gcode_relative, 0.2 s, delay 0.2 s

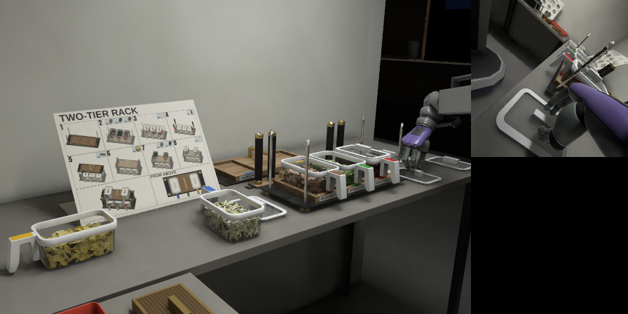R 754 -82 837, 0 0 -100, -40 92 0, 30, tips 15 25 122, 24 71 123, 6 71 123, -9 32 78, -18 32 70. Base. Camera -539 804 1274, 94 -20 -27, -21 -98 0

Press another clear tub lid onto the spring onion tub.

G91 G1 X-0.2 Y-0.4 Z-0.6 A0.0 B0.0 C0.0 S15.2
M100 (thumb) 0.1 3.9 0.0
M100 (index) 0.0 -3.5 0.0
M100 (middle) 0.0 -4.2 0.0
